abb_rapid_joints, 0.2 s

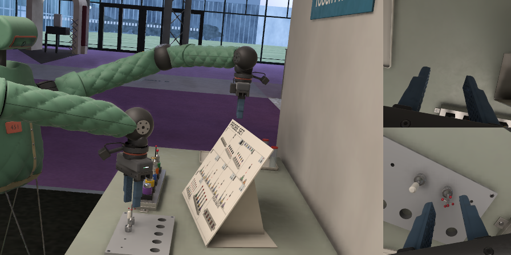R joints 119 52 -119 107 -75 79 -10, 754 -305 923, -1 1 -100, -85 53 1, 34. L joints 121 43 -111 82 111 -93 53, 873 328 1092, 0 0 -100, 30 -95 0, 46. Torso joints 513. Base. Camera 1300 -1466 1375, -32 93 -19, 94 34 8
T_ROB_R: MoveAbsJ [118.9,52.4,-119.4,106.7,-75.0,79.4,-9.5], vmax, fine, tool0;
T_ROB_R: g_MoveTo 33.6;
T_ROB_L: MoveAbsJ [120.7,43.4,-111.3,82.3,111.2,-93.2,53.1], vmax, fine, tool0;
T_ROB_L: g_MoveTo 45.8;
Set_torso [513.3];
Set_base [0.0,0.0,0.0];

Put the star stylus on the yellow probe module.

T_ROB_R: MoveAbsJ [117.9,52.5,-119.3,107.0,-76.1,78.8,-13.4], vmax, fine, tool0;
